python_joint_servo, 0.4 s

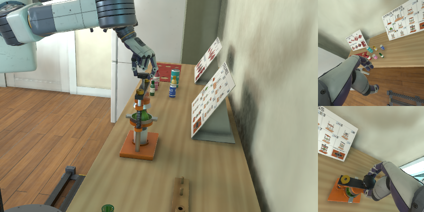R joints 111 49 -110 126 67 -98 124, 484 -233 309, 1 3 -100, 67 -74 -1, 41, tips 14 17 125, 24 73 126, 6 74 125, -10 43 56, -22 42 51. L joints 100 81 -82 127 75 -78 47, 470 329 383, 0 1 -100, -100 0 0, 52, tips 15 -13 124, 24 -80 125, 7 -80 125, -10 -40 66, -21 -39 60. Torso joints 764. Base. Camera 34 -1243 636, 43 82 -38, 90 -44 7
right.servo_j([1.933, 0.852, -1.917, 2.201, 1.178, -1.710, 2.156])
right.gripper.move(0.041)
right.move_thumb(0.014, 0.017, 0.125)
right.move_index(0.024, 0.073, 0.126)
right.move_middle(0.006, 0.074, 0.125)
right.move_ring(-0.010, 0.043, 0.056)
right.move_little(-0.022, 0.042, 0.051)
left.servo_j([1.744, 1.414, -1.430, 2.216, 1.307, -1.356, 0.821])
left.gripper.move(0.052)
left.move_thumb(0.015, -0.013, 0.124)
left.move_index(0.024, -0.080, 0.125)
left.move_middle(0.007, -0.080, 0.125)
left.move_ring(-0.010, -0.040, 0.066)
left.move_little(-0.021, -0.039, 0.060)
torso.move(0.764)
base.move(0.000, 0.000, 0.000)

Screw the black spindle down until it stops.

right.servo_j([1.836, 0.669, -1.828, 1.917, 1.524, -2.014, 2.814])
right.gripper.move(0.027)
right.move_thumb(0.017, 0.035, 0.121)
right.move_index(0.022, 0.062, 0.123)
right.move_middle(0.006, 0.069, 0.123)
right.move_ring(-0.010, 0.044, 0.056)
right.move_little(-0.022, 0.042, 0.050)
left.servo_j([1.744, 1.415, -1.430, 2.217, 1.307, -1.355, 0.822])
left.gripper.move(0.053)
